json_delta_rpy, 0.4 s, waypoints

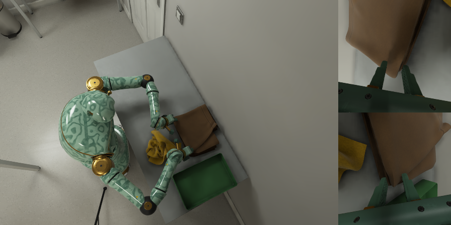R 646 -223 844, 58 17 -79, 76 23 61, 32. L 585 -7 845, 59 17 -79, -75 -22 -62, 32. Base. Camera 391 -391 2224, 12 31 -94, 98 -19 6

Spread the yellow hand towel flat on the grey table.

{"right": {"position": {"x": -24.6, "y": -7.7, "z": 4.6}, "rotation": {"roll": 0.4, "pitch": -1.0, "yaw": 0.0}}, "left": {"position": {"x": -24.2, "y": -7.3, "z": 5.1}, "rotation": {"roll": 0.3, "pitch": -0.8, "yaw": 0.1}}, "base": {"forward": -0.3, "left": 0.2, "turn_left": 0.0}}
